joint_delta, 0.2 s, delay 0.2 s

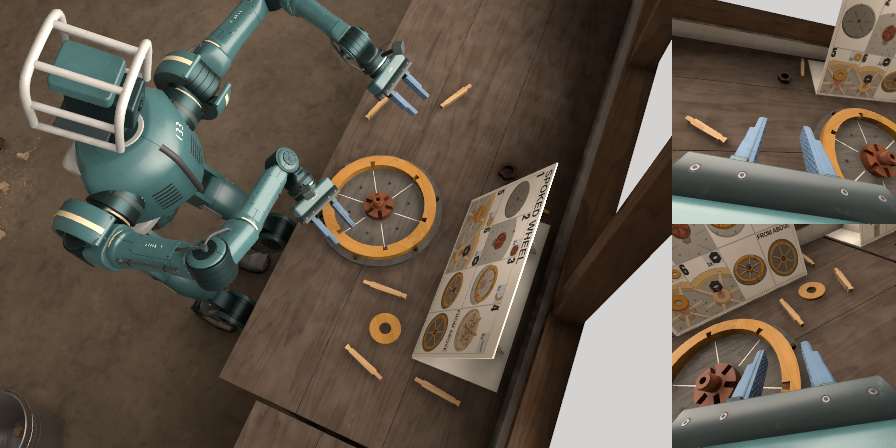R joints 101 -4 -105 95 -129 101 118, 505 42 883, 77 -28 -57, -34 -94 1, 46. L joints 124 82 -122 107 -105 38 24, 555 404 938, 81 -13 -58, -16 -99 0, 46. Torso joints 255. Base. Camera 856 -411 2081, -28 35 -90, 91 41 -12

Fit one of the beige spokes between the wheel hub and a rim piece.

R502501501500501501499500
